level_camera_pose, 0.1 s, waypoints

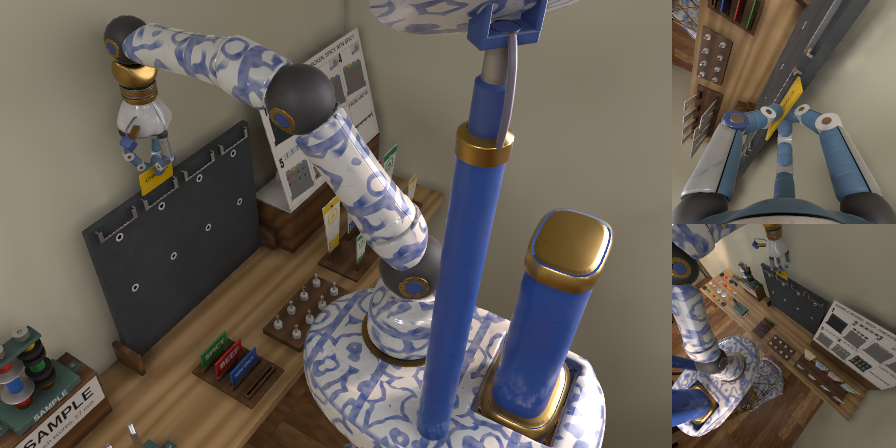R -338 670 940, -4 100 4, -84 -6 54, 0, tips 0 -10 146, 5 5 145, -6 5 144. Base. Camera 1088, 0 65 76, 100 0 0
R416668485496600504416494554000t500500500i500500500m500500500 B500500500

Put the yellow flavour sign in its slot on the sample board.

R415670485497600503416495554005t500516491i483489487m516490489
